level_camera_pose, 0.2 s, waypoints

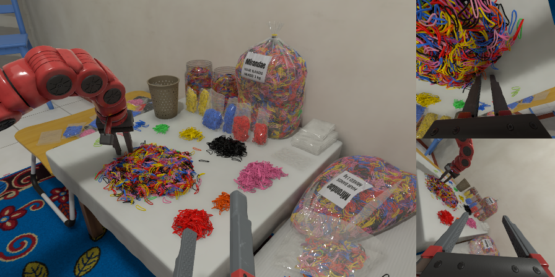R 3 259 245, 7 -7 100, 64 -76 -9, 80. L -233 426 668, -5 93 37, -99 0 -14, 20. Camera 440, 0 51 86, 100 1 0
R501565311507493600564424491080 L442607417495593537401500486020

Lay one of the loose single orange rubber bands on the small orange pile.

R501565311507494600564424491080 L442607417495593537401500486017
